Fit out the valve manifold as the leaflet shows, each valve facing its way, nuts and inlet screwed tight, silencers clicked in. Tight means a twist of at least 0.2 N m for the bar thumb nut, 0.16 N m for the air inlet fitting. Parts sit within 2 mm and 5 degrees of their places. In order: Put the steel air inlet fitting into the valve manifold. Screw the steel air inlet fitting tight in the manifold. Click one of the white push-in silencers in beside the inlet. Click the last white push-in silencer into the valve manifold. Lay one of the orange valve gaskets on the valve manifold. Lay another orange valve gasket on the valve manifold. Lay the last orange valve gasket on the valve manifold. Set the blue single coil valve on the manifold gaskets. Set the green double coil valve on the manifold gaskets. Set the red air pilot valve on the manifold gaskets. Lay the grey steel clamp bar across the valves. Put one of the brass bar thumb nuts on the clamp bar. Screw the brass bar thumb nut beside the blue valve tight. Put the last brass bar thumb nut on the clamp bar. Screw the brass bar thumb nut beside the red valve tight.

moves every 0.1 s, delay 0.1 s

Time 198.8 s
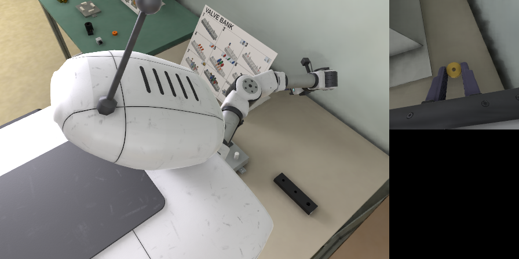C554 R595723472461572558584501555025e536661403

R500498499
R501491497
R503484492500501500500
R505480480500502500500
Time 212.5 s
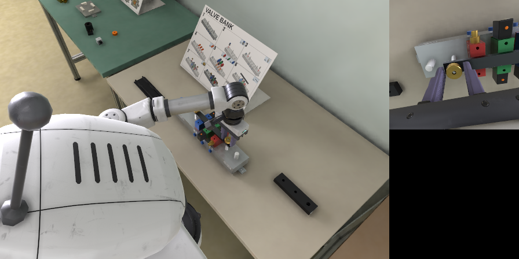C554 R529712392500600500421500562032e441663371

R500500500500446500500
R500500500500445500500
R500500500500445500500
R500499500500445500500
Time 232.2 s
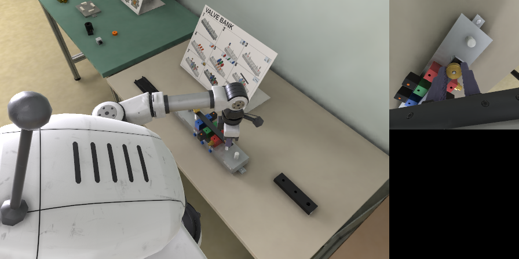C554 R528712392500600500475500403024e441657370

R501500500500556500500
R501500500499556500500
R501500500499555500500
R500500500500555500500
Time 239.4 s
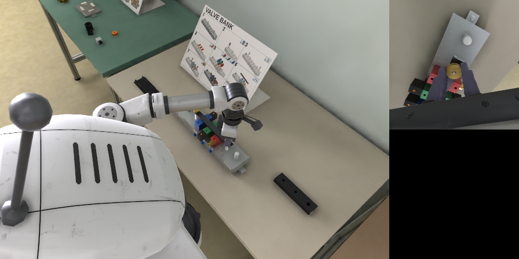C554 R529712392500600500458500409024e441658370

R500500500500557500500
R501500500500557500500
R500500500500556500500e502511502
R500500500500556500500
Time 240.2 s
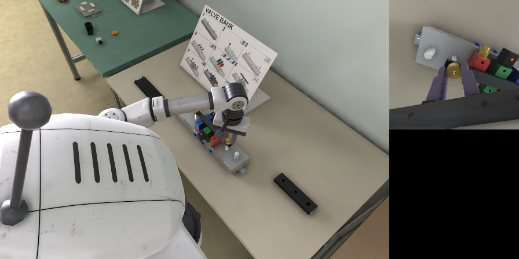C554 R529712392500600500412500547025e441664371

hold
hold
R500500500500501500515
R500500500500501500507
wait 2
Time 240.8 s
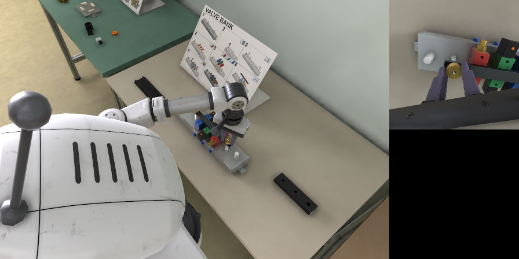C554 R529712392500600500413500549024e441664371

hold
hold
hold
hold
R500497500
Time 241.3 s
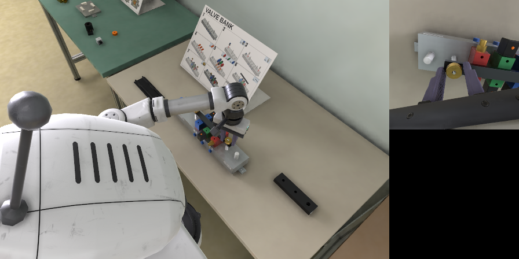C554 R529712392500600500413500549031e441664371

R500493500
R500490500
R500488500500499500500
R499479500502493500500
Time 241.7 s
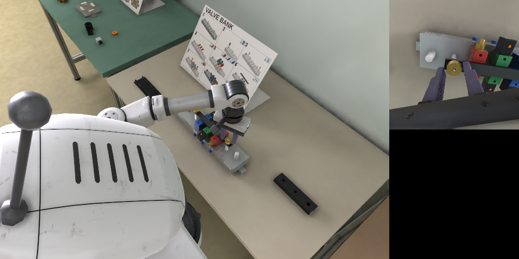C554 R529708392500600500413500549031e441662371

R498471499503486499540
R496469497505477497540
R494472497507470495540
R494477497507467494540
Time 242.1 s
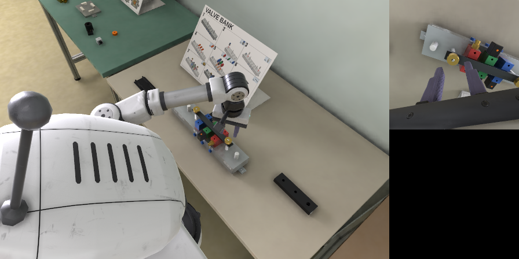C554 R527696391503600508402501520050e438654368

R493483496507466493530
R492488496506466492500
R492490496506467491500
R493491497505470490500
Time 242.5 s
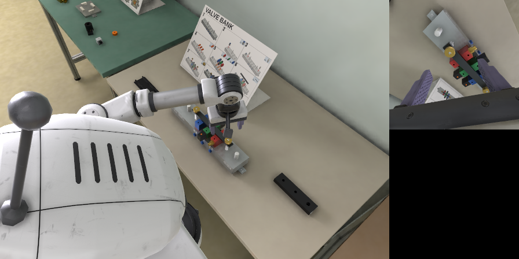C554 R524690389507598520405513471080e432649362

R494494497504474491500
R495496497503480493500
R497496498502486495500
R498498499501492497500
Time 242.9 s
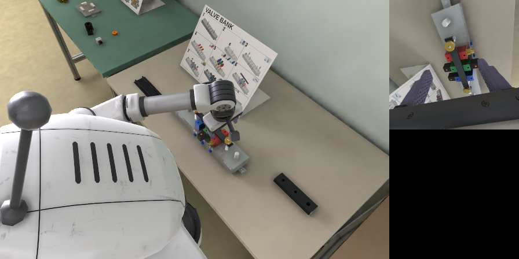C554 R522688388510595528421525445080e428648358

hold
hold
hold
hold
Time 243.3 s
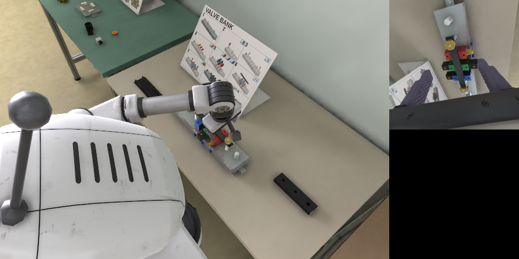C554 R522688388511595528422526443080e427648358

hold
hold
hold
hold
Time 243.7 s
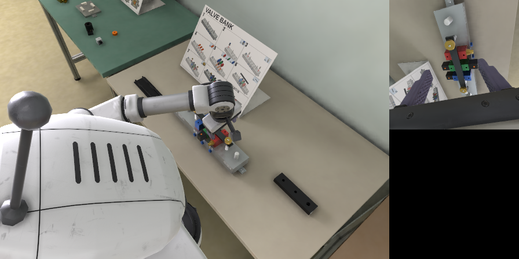C554 R522688388511595528422526443080e427648358

hold
hold
hold
hold
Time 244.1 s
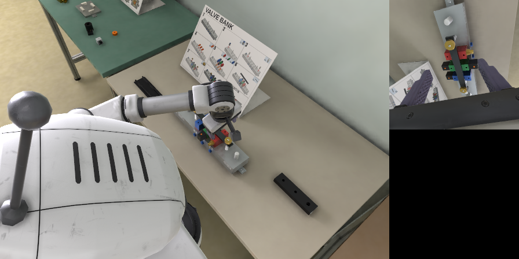C554 R522688388511595528422526443080e427648358

done
